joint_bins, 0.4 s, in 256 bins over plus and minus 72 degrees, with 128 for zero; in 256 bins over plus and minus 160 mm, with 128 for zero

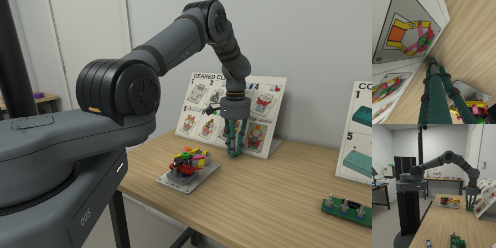R joints -38 -22 60 71 -15 57 1, 421 497 17, 0 0 -100, 68 -73 0, 24. Torso joints 747. Base. Camera 324 -262 399, -9 94 -34, 100 8 -4

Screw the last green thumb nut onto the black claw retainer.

128 128 125 129 127 131 127 22 128 128 128 128
